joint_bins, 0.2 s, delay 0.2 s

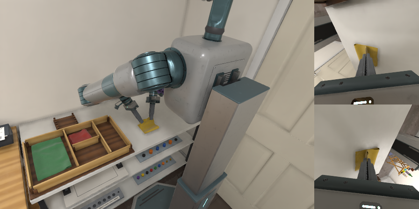R joints 65 28 -114 77 119 -57 -51, 457 -108 38, -49 38 -79, -85 1 53, 2. L joints 54 16 -93 71 102 -67 -39, 460 -23 40, -49 -37 -79, 85 -1 -53, 2. Torso joints 929. Base. Camera -319 550 855, 62 -56 -56, -60 -79 12

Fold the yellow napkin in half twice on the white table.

124 123 131 115 134 118 121 0 126 121 131 109 136 118 117 0 128 128 128 128
